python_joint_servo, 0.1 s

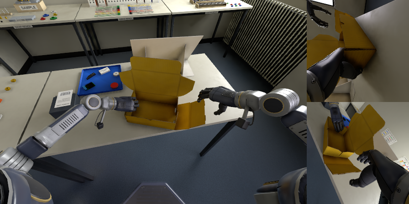R joints 88 75 -91 116 86 -47 -24, 445 -241 1005, 25 6 -97, 67 71 21, 72, tips 15 5 125, 21 92 125, 4 93 125, -12 94 122, -28 96 107. L joints 59 53 -93 87 90 -41 -100, 538 121 876, 64 -14 -76, 17 99 -4, 5, tips 17 -39 123, 21 -58 125, 4 -59 124, -12 -59 122, -27 -60 109. Torso joints 608. Base. Head 0 52. Camera 107 -1 1462, 62 0 -78, 0 -100 0
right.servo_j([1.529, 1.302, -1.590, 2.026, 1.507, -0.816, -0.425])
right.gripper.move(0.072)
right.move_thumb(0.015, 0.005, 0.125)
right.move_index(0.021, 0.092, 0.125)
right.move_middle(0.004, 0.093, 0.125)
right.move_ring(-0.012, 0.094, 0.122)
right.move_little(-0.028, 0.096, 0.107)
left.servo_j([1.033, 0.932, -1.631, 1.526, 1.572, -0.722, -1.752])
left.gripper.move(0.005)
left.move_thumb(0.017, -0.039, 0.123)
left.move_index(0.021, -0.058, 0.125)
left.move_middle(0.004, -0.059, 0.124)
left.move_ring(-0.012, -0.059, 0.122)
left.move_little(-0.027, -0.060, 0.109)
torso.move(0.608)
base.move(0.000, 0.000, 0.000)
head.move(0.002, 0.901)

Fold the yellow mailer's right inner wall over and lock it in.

right.servo_j([1.623, 1.240, -1.593, 1.957, 1.637, -0.857, -0.478])
right.gripper.move(0.060)
right.move_thumb(0.015, 0.009, 0.125)
right.move_index(0.021, 0.084, 0.125)
right.move_middle(0.004, 0.084, 0.125)
right.move_ring(-0.012, 0.086, 0.122)
right.move_little(-0.027, 0.086, 0.109)
left.servo_j([1.038, 0.918, -1.632, 1.521, 1.577, -0.714, -1.778])
left.gripper.move(0.000)
left.move_thumb(0.017, -0.053, 0.118)
left.move_index(0.021, -0.052, 0.123)
left.move_middle(0.004, -0.056, 0.124)
left.move_ring(-0.012, -0.056, 0.121)
left.move_little(-0.027, -0.058, 0.109)
head.move(0.004, 0.898)
